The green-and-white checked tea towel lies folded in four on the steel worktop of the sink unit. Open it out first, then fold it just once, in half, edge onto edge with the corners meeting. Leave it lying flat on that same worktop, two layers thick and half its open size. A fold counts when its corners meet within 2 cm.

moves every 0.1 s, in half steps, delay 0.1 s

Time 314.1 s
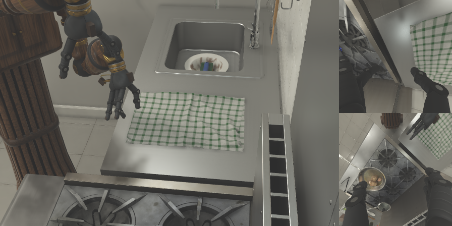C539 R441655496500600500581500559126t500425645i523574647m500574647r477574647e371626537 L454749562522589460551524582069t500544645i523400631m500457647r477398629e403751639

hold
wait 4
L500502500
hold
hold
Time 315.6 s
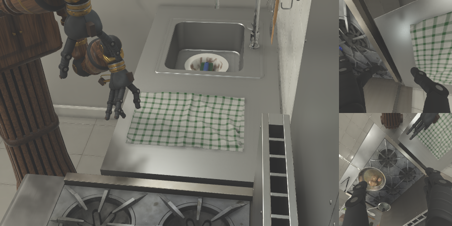C539 R441655496500600500581500559126t500425645i523574647m500574647r477574647e371626537 L454749562523589460551524582069t500544645i523400631m500457647r477398629e402751639

done
